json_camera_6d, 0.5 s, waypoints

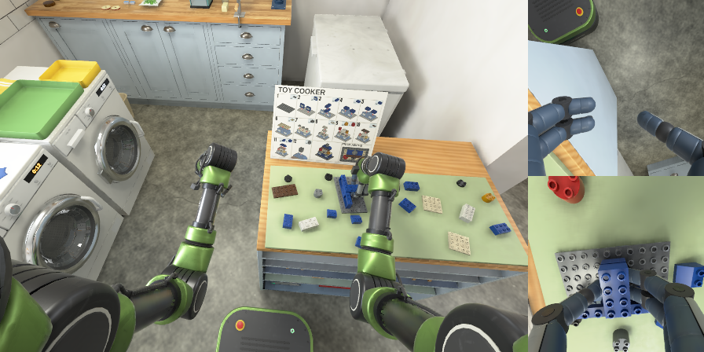R 341 47 897, 0 58 82, 2 82 -58, 21, tips 0 -20 145, 12 18 147, -12 18 146. L -179 44 877, 0 56 83, -82 -47 32, 44, tips 0 31 129, 12 -30 130, -12 -30 131. Base. Camera 825, 0 -56 -83
{"right": {"position": [0.341, 0.047, 0.897], "rotation": [1.000, -0.022, 0.012, 0.025, 0.816, -0.578], "gripper": 0.021, "thumb": [0.000, -0.020, 0.145], "index": [0.012, 0.018, 0.147], "middle": [-0.012, 0.018, 0.146]}, "left": {"position": [-0.179, 0.044, 0.877], "rotation": [-0.566, 0.682, -0.462, -0.824, -0.466, 0.322], "gripper": 0.044, "thumb": [0.000, 0.031, 0.129], "index": [0.012, -0.030, 0.130], "middle": [-0.012, -0.030, 0.131]}, "base": [0.000, 0.000, 0.000]}

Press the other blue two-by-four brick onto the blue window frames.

{"right": {"position": [0.342, 0.047, 0.896], "rotation": [1.000, -0.020, 0.015, 0.025, 0.816, -0.578], "gripper": 0.032, "thumb": [0.000, -0.027, 0.146], "index": [0.012, 0.024, 0.147], "middle": [-0.012, 0.024, 0.147]}, "left": {"position": [-0.179, 0.045, 0.877], "rotation": [-0.570, 0.679, -0.463, -0.822, -0.468, 0.325], "gripper": 0.044, "thumb": [0.000, 0.031, 0.129], "index": [0.012, -0.030, 0.130], "middle": [-0.012, -0.030, 0.130]}, "base": [0.000, 0.001, 0.000]}
